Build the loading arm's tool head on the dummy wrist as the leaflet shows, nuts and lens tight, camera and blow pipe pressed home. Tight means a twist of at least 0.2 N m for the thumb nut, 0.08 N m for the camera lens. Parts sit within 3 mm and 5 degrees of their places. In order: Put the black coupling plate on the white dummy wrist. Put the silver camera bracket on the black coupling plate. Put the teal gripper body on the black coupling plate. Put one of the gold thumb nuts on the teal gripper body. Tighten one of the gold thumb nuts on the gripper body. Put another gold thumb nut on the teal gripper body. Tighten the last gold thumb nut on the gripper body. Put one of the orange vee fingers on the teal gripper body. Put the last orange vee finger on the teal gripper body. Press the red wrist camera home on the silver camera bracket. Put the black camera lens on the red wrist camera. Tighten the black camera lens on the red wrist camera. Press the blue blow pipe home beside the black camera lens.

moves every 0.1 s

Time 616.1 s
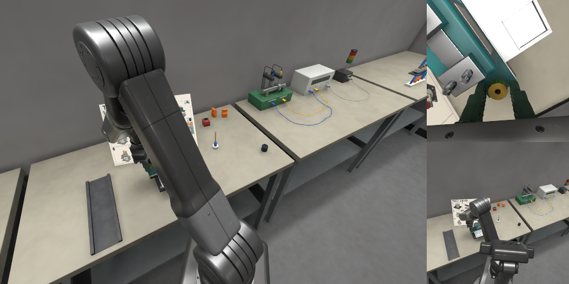C543 R432656377500600500510500400032e464527326

R500499499500444500500
R500499499500444500500
R501500500500444500500
R501500500501444500500
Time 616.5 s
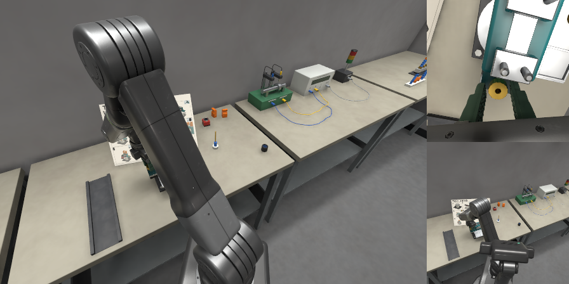C543 R432656377500600499580500440032e464527326

R501499499501443500500
R501499498500443500500
R501499499500444500500
R501500500500444500500
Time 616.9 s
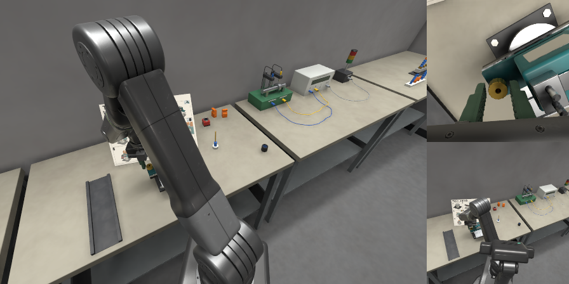C543 R432656377500600500598500519032e464527326

R501499499500447500500
R501499499500467500500
R501499499500488500500
hold
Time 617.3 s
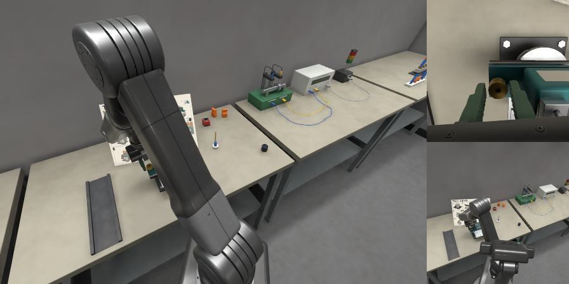C543 R432656377501600500583500556032e464527326

R501500500500500500468
hold
hold
R501499499
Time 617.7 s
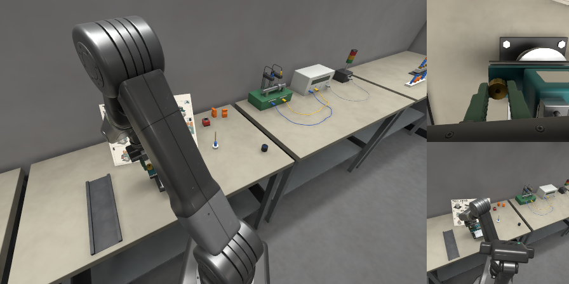C543 R432656377501600500583500556024e464527326

R501499499500504501500
R500499499500523501500
R500499499500544500500
R500499499500555500500
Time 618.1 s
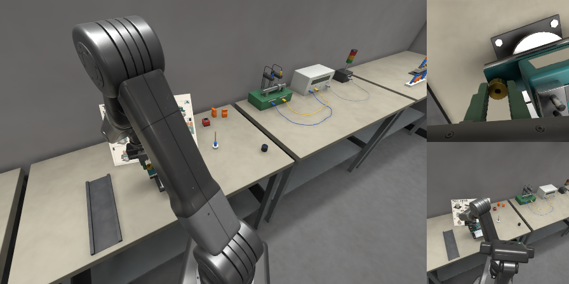C543 R432656377500600500599500516024e464527326

R501499499500556500500
R501499499500556500500
R501499499500557500500
R501499500500557500500
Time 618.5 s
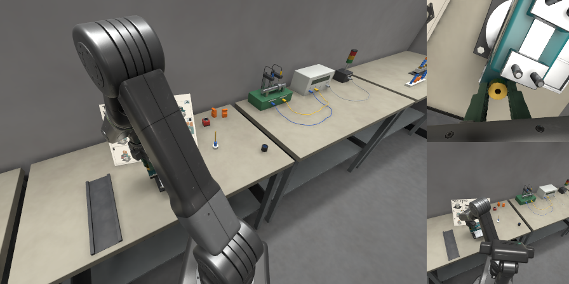C543 R432656377500600500578500437024e464527326

R501499500500556500500
R501499500500556500500
R501499499500556500500
R501499499500557500500
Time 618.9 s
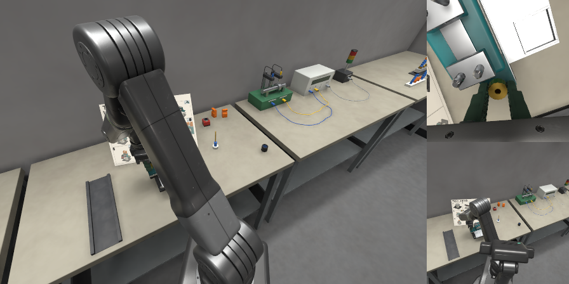C543 R432656377500600500507500400024e464527326

R501499499500557500500
R501499499500556501500
R501499499500556501500
R501499499500557500500
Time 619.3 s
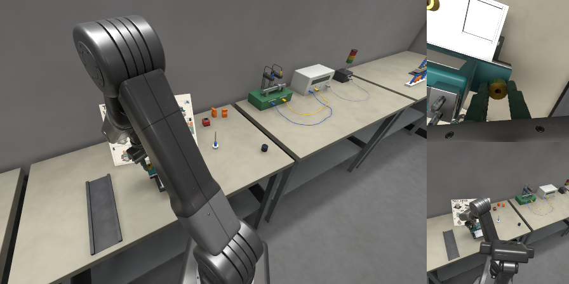C543 R432656377499600500430500428024e464527326

R502499499500557500500
R502499499500556500500
R502499499500556500500
R501499499500556501500
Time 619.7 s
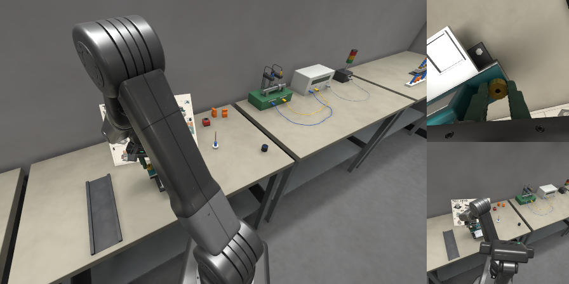C543 R432656377500600501400500503024e464527326

R501499499500556501500
R501499499500557501500
R501499499500557501500
R501499499500556501500
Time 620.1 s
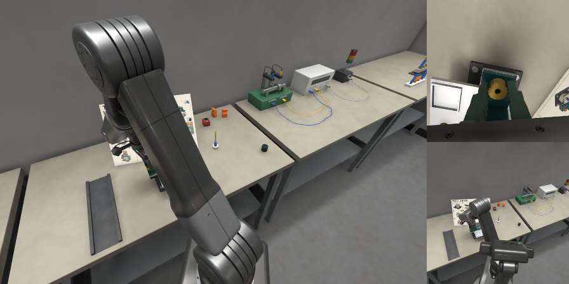C543 R432656377500600500435500576024e464527326

R501499499500556501500
R501499499500557501500
R501499499500557501500
R500499499500556500500
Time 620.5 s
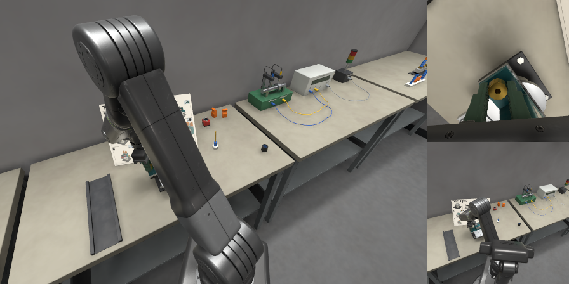C543 R432656377500600500513500599024e464527326

R500499499500552500500
R500499499500533500500
R500499499501513500500
hold
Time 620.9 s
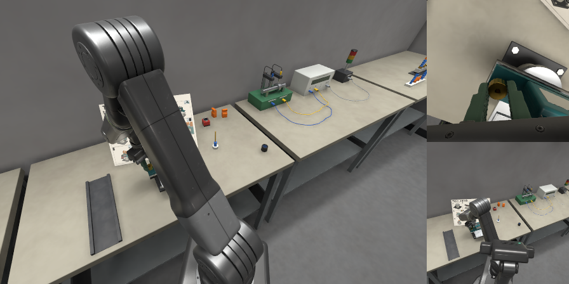C543 R432656377500600500551500586024e464527326

hold
R501499499500499500510
R501499499500499500508
hold
hold
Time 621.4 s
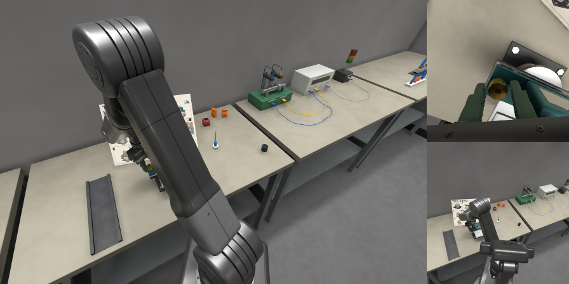C543 R432656377501600500551500586034e464527326

R501499500501496500500
R501499500500477500500
R501499499500456500500
R501500499500446500500
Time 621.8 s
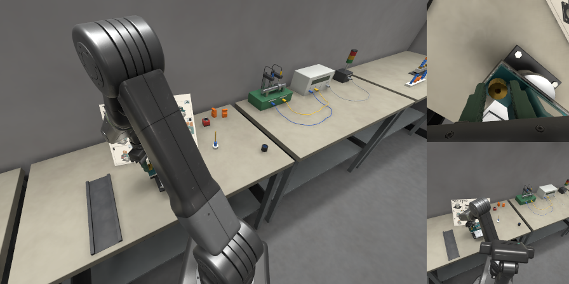C543 R432656377501600500520500598032e464527326

R501500499500444500500
R501499500500444500500
R501499500500444500500
R501499499500443500500
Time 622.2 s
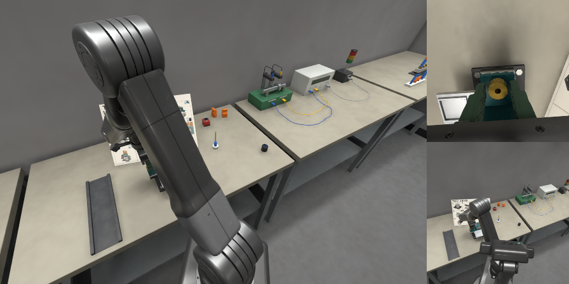C543 R432656377500600501441500581032e464527326

R501500499500443500500
R501499500500444500500
R501499500500444500500
R501499499500444500500
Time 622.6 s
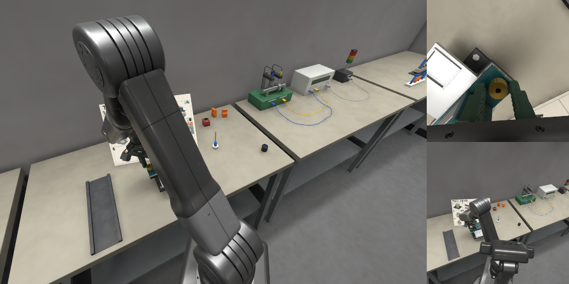C543 R432656377500600500401500511032e464527326

R501500499500444500500
R501499500500443500500
R500499500500443500500
R500499500500444500500
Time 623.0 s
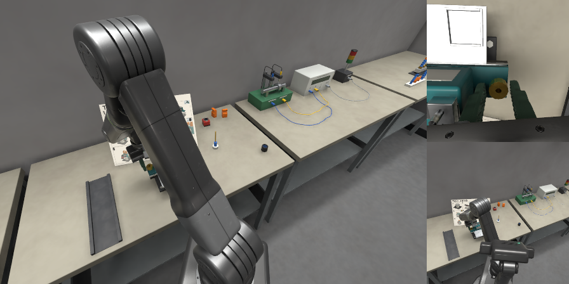C543 R432656377499600500425500433032e464527326

R501500499500444500500
R501500499500444500500
R501499499501444500500
R501499500501443500500
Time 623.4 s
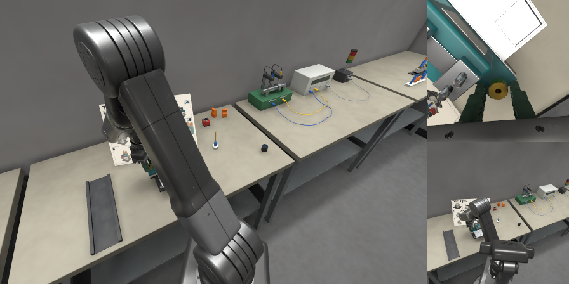C543 R432656377500600500499500400032e464527326

R501499499500443500500
R500500499500444500500
R500500499500444500500
R501499499500444500500
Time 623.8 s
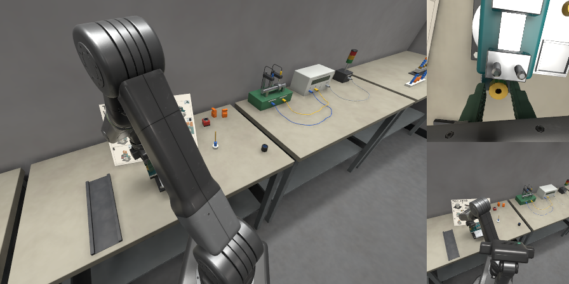C543 R432656377500600499573500432032e464527326

R501499499501444500500
R501499499501443500500
R501499499500443500500
R501499500500444500500
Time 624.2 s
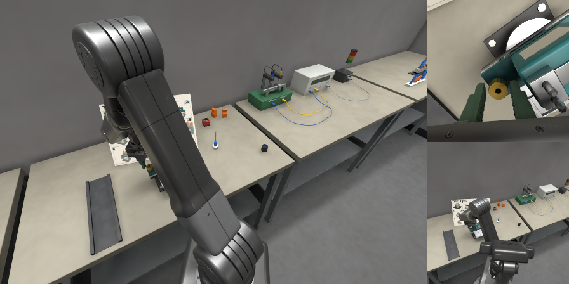C543 R432656377500600500600500509032e464527326

R501500500500448500500
R501500499500467500500
R501499499500487500500
R501499499
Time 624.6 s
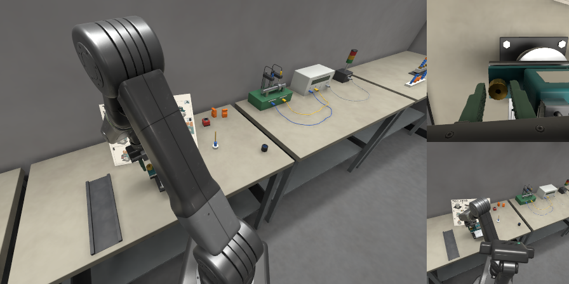C543 R432656377501600500583499556032e464527326

R501499499500500500468
hold
hold
hold
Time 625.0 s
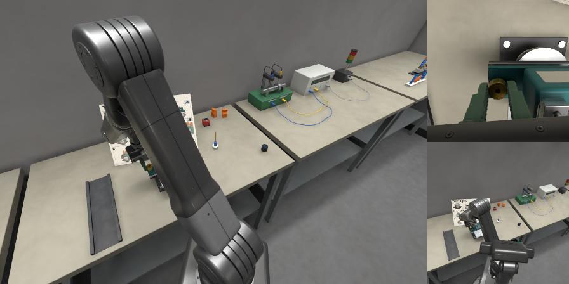C543 R432656377501600500583499556025e464527326

R500500500500504501500
R500500500500524501500
R500500500500545500500
R500500500500554500500
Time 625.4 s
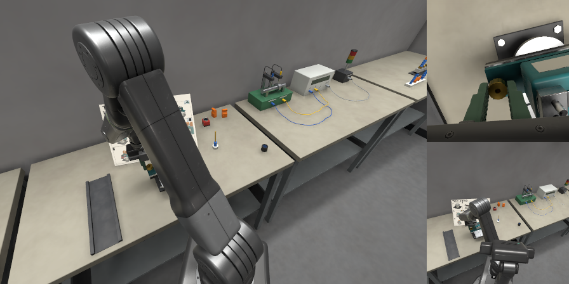C543 R432656377501600500597500526025e464527326

R500500500500556500500
R501500500500557500500
R501500500500557500500
R501500500500557500500
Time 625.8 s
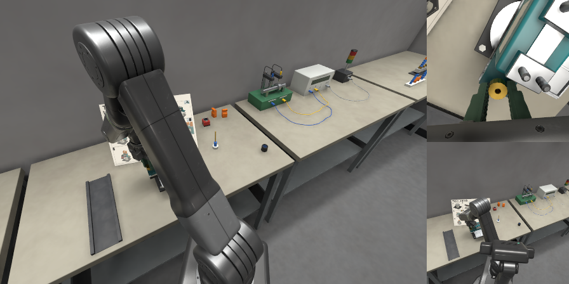C543 R432656377500600499584499446025e464527326

R501500500500556500500
R501500500500556500500
R501500500500557500500
R501500500500557500500
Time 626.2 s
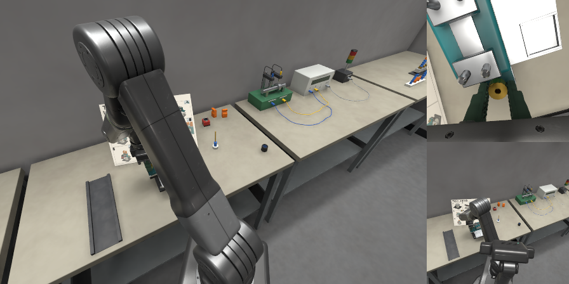C543 R432656377500600499517500401025e464527326

R501500500500556500500
R501500500500556500500
R501500500500556500500
R501500500500557500500
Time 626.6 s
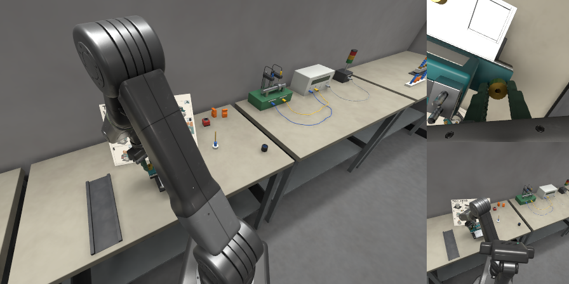C543 R432656377500600500438500421025e464527326

R501500500500557500500
R501500499500556500500
R501500499500556500500
R501500499500557500500
